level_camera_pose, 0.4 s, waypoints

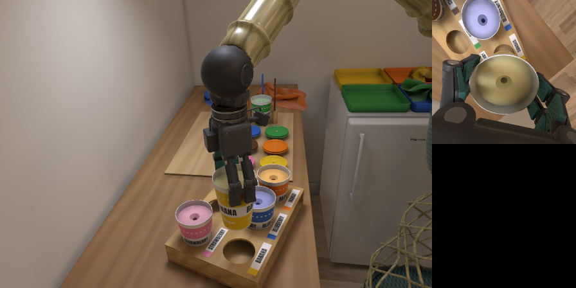R 6 392 521, 0 100 0, 26 0 -96, 83. Camera 1438, -4 49 87, 100 8 0
R501598380500600500526500404083

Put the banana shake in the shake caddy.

R501602380500600500526500404080
